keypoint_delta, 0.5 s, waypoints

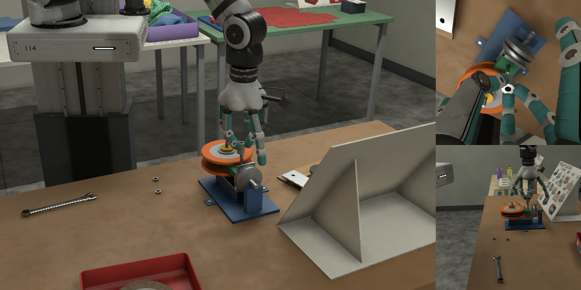R 56 509 1035, 0 100 0, -99 0 -11, 12, tips 0 -13 147, 89 -29 145, 8 12 146, -9 13 147, -89 -29 145. Camera 664, 0 45 89, 100 -1 0

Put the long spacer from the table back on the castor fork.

R502500502489500499513500501t500510495i500500500m494494495r506491494l500500500
